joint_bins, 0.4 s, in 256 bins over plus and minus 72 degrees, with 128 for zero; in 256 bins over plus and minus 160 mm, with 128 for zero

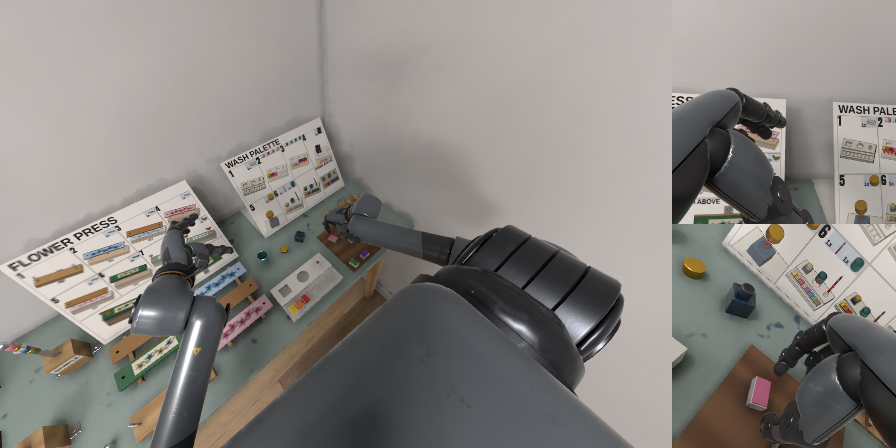R joints -9 49 -21 104 29 -40 20, 491 -352 847, 1 0 -100, 99 15 1, 23, tips 16 19 123, 26 73 125, 6 44 75, -13 41 67. L joints 2 16 -39 117 -20 -44 82, 548 -7 1073, 42 -64 -65, -91 -29 -30, 96, tips 17 13 122, 29 -106 123, 6 -107 125, -18 -107 121. Torso joints 788. Base. Camera 108 -46 1535, 48 -38 -79, -62 -78 0

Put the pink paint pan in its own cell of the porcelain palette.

130 125 126 124 125 129 128 60 128 128 128 128 128 128 128 128 128 128 128 128 128 128 128 128 128 128 128 255 128 128 128 128 128 128 128 128 128 128 128 128 128 128 128 128
